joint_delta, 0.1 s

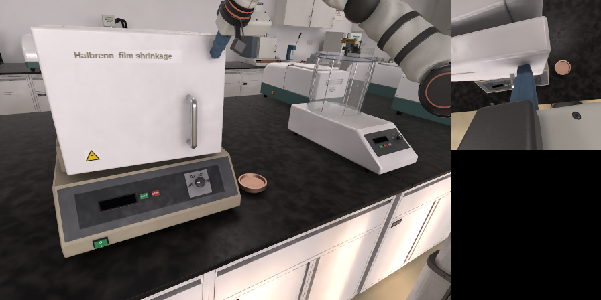R joints -1 124 69 -97 84 -113, 363 -588 504, 3 -68 -73, -100 -7 2, 0. Torso joints 915. Camera 674 40 559, -44 -79 -43, -88 47 5

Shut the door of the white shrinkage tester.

R487500478495497498500
